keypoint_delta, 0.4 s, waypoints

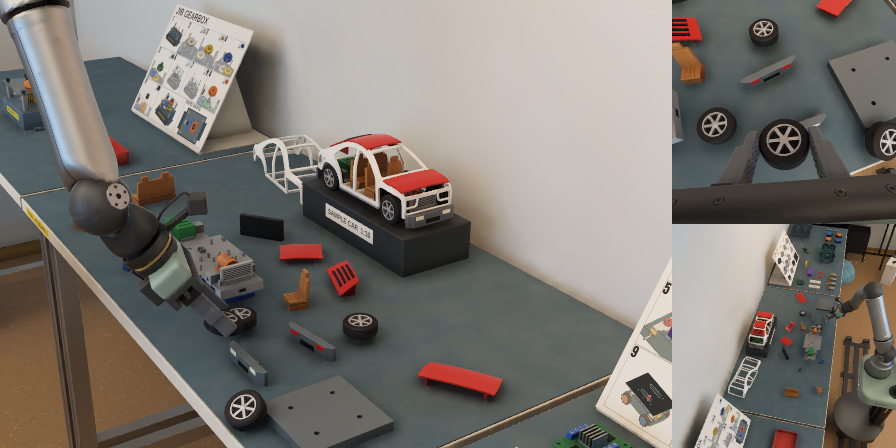R -151 590 1064, 60 78 16, 29 -3 -96, 49. Base. Camera 671, 0 39 92, 100 0 0

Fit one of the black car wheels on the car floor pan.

R569457580403544471412547496 B500500500
